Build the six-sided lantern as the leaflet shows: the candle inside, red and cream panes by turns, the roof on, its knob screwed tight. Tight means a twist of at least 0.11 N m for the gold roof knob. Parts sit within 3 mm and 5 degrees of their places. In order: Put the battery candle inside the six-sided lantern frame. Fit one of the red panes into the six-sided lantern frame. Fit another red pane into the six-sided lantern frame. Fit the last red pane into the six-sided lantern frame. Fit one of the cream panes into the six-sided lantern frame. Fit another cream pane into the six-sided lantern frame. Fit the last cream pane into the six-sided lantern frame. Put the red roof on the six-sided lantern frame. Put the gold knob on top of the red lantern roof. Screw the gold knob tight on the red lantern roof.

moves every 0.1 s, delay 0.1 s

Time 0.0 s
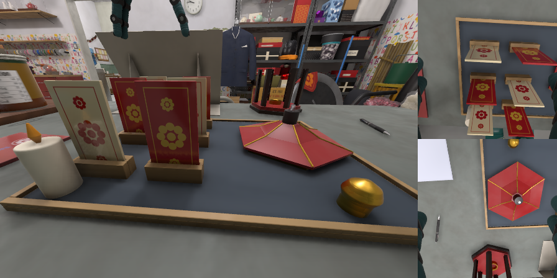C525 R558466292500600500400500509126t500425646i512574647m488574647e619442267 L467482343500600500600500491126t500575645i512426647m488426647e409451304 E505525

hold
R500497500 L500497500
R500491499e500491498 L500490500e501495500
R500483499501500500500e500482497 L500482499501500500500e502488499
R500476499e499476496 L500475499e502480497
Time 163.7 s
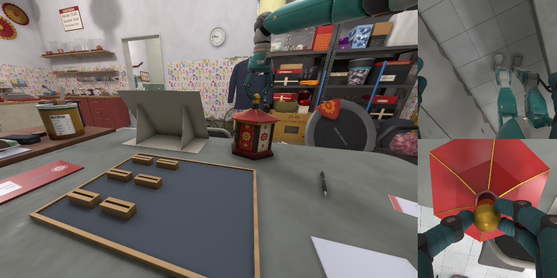C521 R550510395499600500400499496021t500478644i512515646m488517646e588458331 L403488238500600500569500572126t500575645i512426647m488426647e391448166 E454520

hold
Rt500511496i500491496m500489496
Rt500499500i500499500m500499500
Rt500498500i500501500m500501500
Rt500497500i500503500m500502500
Rt500497500i500503500m500503500
Rt500492501i500512500m500510500
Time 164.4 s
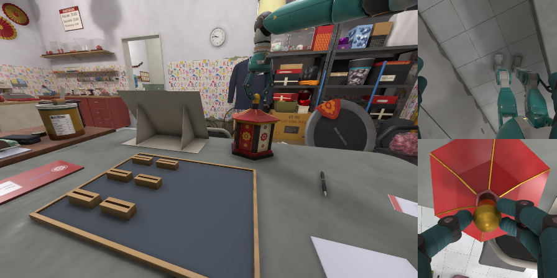C521 R550510395500600500400500496027t500475644i512518646m488521647e588458331 L403488238500600500569500572126t500575645i512426647m488426647e391448166 E454520

Rt500484501i500523499m500520499
Rt500482500i500525499m500521499
Rt500488500i500515500m500514500
Rt500495500m500506500
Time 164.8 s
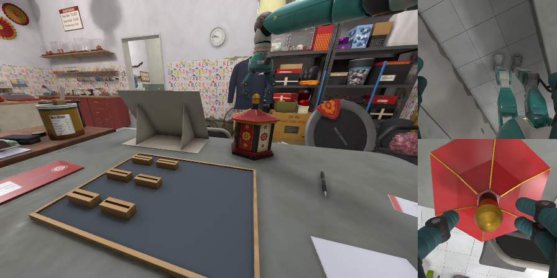C521 R550510395500600500400500497064t500458645i512540646m488540646e588458331 L403488238500600500569500572126t500575645i512426647m488426647e391448166 E454520

hold
hold
R500496500
R500489501
R500479500
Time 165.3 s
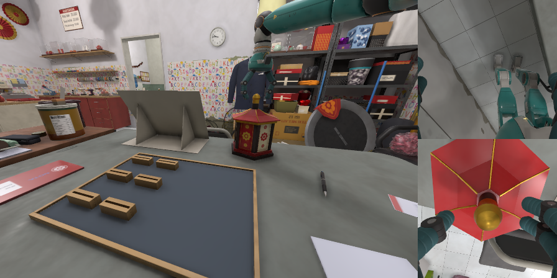C521 R550509395499600500400499496070t500456645i512543646m488543647e588458331 L403488238500600500569500572126t500575645i512426647m488426647e391448166 E454520

R500471497
R500468490
R500471480
R500476472
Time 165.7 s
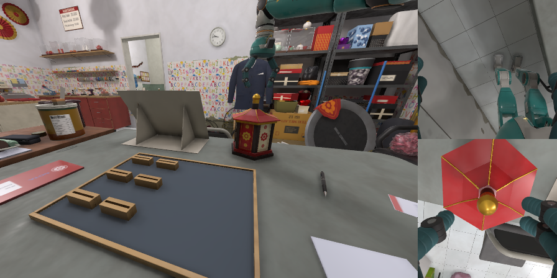C521 R550497392499600500400499497070t500456645i512543646m488543647e588455330 L403488238500600500569500572126t500575645i512426647m488426647e391448166 E454520

R499480468
R499484471
R499488478
R499493487
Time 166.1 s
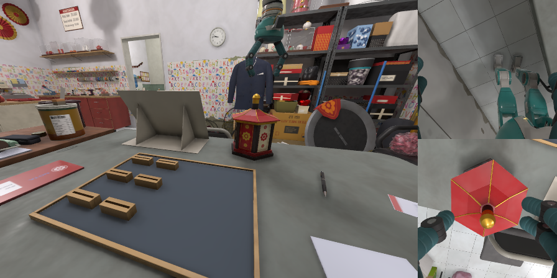C521 R550489380500600501400500497070t500456645i512543646m488543647e595447324 L403488238500600500569500572126t500575645i512426647m488426647e391448166 E454520

R500497495
hold
hold
hold
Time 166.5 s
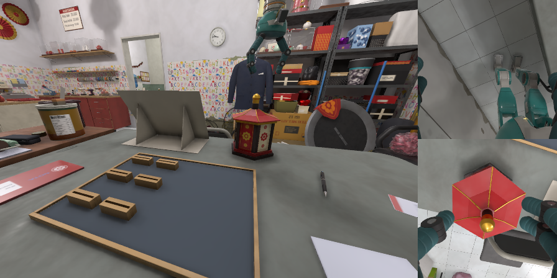C521 R550487378499600500400499497070t500456645i512543646m488543647e596445322 L403488238500600500569500572126t500575645i512426647m488426647e391448166 E454520

hold
hold
hold
hold
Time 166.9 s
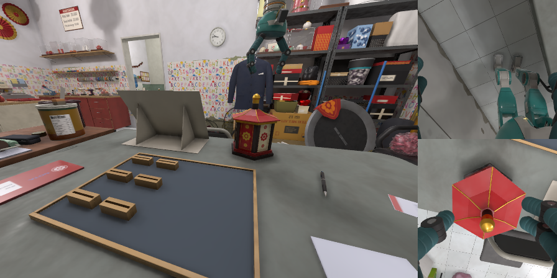C521 R550487378499600500400499496070t500456645i512543646m488543647e596445322 L403488238500600500569500572126t500575645i512426647m488426647e391448166 E454520

hold
hold
hold
hold
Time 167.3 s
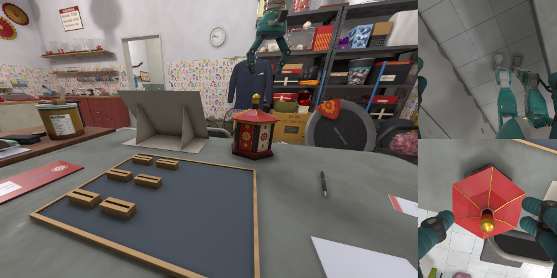C521 R550487378499600500400499496070t500456645i512543646m488543647e596445322 L403488238500600500569500572126t500575645i512426647m488426647e391448166 E454520

done
